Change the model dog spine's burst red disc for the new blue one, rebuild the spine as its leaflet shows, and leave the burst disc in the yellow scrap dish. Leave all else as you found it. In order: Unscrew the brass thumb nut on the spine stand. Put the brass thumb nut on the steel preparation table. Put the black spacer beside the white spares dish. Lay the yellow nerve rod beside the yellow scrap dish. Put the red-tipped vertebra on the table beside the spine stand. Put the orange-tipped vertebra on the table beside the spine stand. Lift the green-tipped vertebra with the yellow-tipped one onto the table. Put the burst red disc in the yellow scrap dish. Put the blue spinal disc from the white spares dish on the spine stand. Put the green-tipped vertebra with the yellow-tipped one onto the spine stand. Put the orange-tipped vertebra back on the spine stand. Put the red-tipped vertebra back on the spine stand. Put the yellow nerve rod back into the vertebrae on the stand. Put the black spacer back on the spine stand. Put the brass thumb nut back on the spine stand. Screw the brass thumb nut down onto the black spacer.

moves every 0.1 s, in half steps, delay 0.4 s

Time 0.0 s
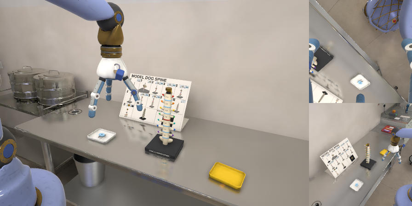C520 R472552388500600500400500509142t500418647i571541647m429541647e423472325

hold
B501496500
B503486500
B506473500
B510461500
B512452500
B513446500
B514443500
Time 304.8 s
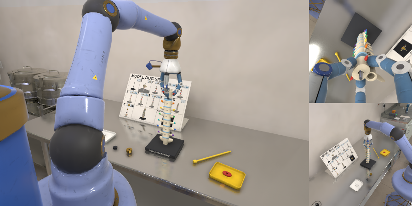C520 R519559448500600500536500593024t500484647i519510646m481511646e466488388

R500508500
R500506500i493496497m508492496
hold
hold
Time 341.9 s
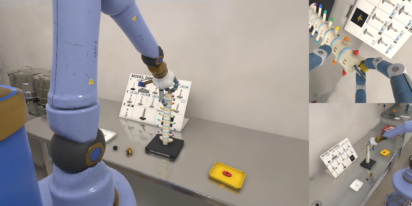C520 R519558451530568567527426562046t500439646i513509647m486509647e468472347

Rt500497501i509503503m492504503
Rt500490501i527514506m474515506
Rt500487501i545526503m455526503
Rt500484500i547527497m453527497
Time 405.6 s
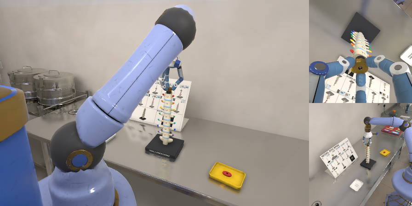C520 R520552449499600500412499547022t500481646i516509646m484510646e512494368

R501498498500592500500
R501498498500592500500e483492504
R501498498500592500500t500511495i483494491m514489492
R501498498500594500500
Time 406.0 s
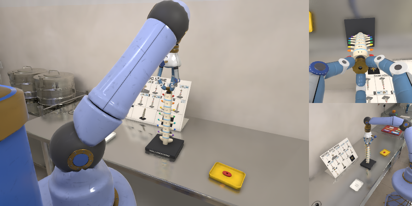C520 R519552449500600501453499588022t500481646i517509646m484510646e509492368

R501498498500592500500
R501498498500594500500
R501498498500594500500e486492503
R501498498500594500500
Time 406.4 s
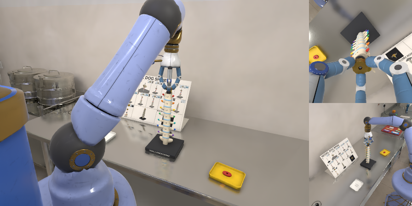C520 R519553448500600501518499598022t500481646i516509646m484510646e505490369

R501498498500594500500
R499500497500592500500
R499500497500592500500
R501500498500594500500
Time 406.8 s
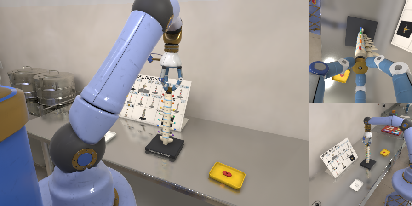C520 R518553449500600500575500566022t500481646i516509646m484510646e500487370

R501498498500594500500e489496504
R501498498500592500500
R501500498500594500500
R498500499500594500500
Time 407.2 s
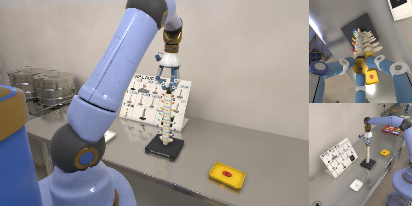C520 R518553449500600500600500505022t500481646i516509646m484510646e497486371

R498498499500592500500
R500498500500590500500
R500498500500584500500e492498503
R500498500500572500500
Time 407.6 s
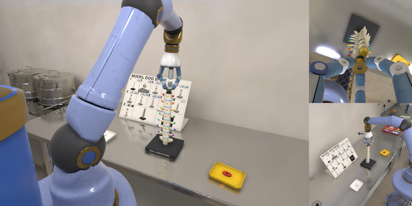C520 R518553449500600500581500441022t500480646i516509646m483509646e494485372

R500498500498554499500
R498498499499538497500
R500498500501520498500
R500498500
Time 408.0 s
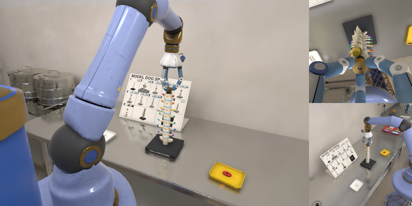C520 R519553450500600500529500404022t500480646i516509646m483509646e491484373

hold
hold
R500500500
R499502502
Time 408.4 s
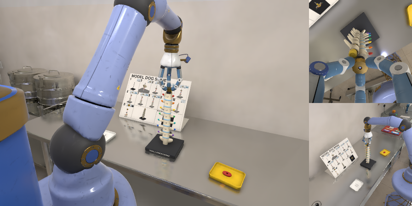C520 R519553450500600500500500400022t500480646i516509646m483509646e490484373

Ri485493493
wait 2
Rt500506497i492496496m508495496
Rt500499500i499500500m500499500
Ri501500500m499500500
Rt500498500i501501500m499500500
Rt500498500i501501500m498501500
Rt500497500i502501500m498501500
Rt500494501i507504500m493504500
Rm494503500
Rt500496501
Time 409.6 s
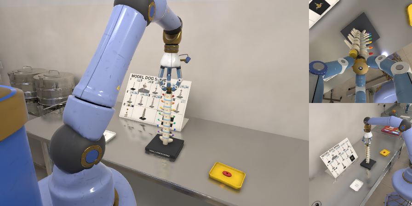C520 R519553450500600500500500400027t500479646i518511646m482511647e490484373

Rt500498500i502501500
hold
Rt500499500
R500500500500492500500
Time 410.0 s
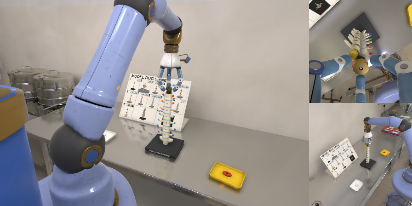C520 R519553450500600500500500400039t500473647i524514647m476514647e490484373

R500498500500476500500
R501498498500452500500
R501498498500428500500
R500500500500410500500e518506495
R500500500500398500500
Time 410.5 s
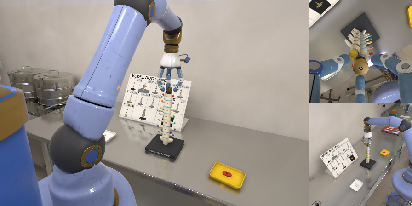C520 R519553450500600500504500400042t500471647i525515647m475514647e490484373

R500500500500392500500
R500498500500392500500
R500498500500390500500e522506494
R501500498500390500500
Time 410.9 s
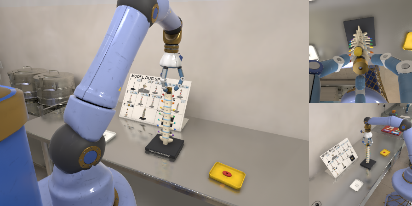C520 R518553450501600500555500417042t500471647i525515647m475514647e492485372

R501500498500390500500
R500498500500392500500
R499498502498392499500
R500500500498392499500e526510496
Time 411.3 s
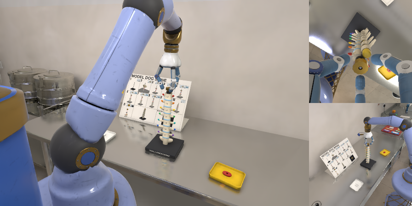C520 R518553449501600501600499491042t500471647i525515647m475514647e496486371

R500502500499390502500
R501500498499390502500
R500500500500390500500
R498498499500392500500
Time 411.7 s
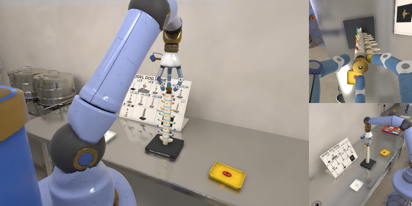C520 R518552449501600500583499556042t500471647i525515647m475514647e499487370

R500500500500392500500e526516496
R502500501500392500500
R502500501500392500500
R500498500500390500500e527518499
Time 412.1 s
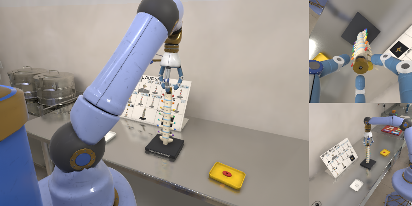C520 R519552448500600501517499598042t500471647i525515647m475514647e504489369

R500500500500390500500
R500500500500390500500
R500500500500392500500e526522500
R500500500500392500500
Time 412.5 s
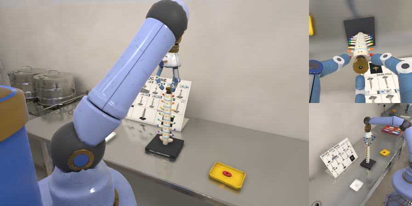C520 R520552449500600500435499576042t500471647i525515647m475514647e510493368

R500502500500390500500
R500500500500392500500e525524502
R498500499500392500500
R500500500500392500500
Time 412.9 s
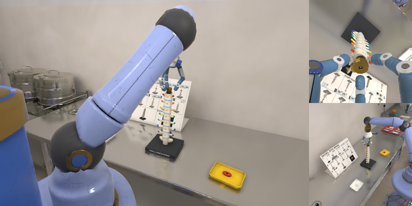C520 R520552449499600500401499516042t500471647i525515647m475514647e514496368

R500500500501394498500
R500498500500400500500e520526504
R500498500500416500500
R502500501500440500500
